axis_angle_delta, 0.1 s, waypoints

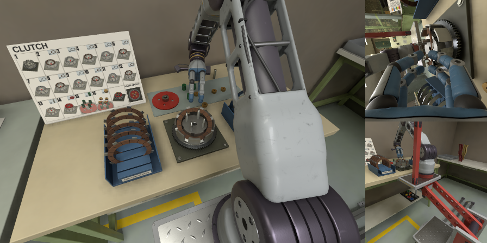R 706 -32 979, -83 34 -43, 40 -16 -90, 8, tips 18 -12 147, 18 12 146, -18 12 147, -18 -12 146. Base. Head -19 49. Camera 288 165 1373, 62 -21 -76, -32 -95 0

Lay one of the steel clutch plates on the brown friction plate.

position: -1.2 0.5 1.9; rotation: -0.20 -0.94 0.27 14.3; gripper: 3.8; thumb: 0.0 -1.7 0.0; index: 0.0 1.7 0.0; middle: 0.0 1.7 0.0; ring: 0.0 -1.7 0.0
base: 0.0 0.0 0.0
head: -0.3 0.0
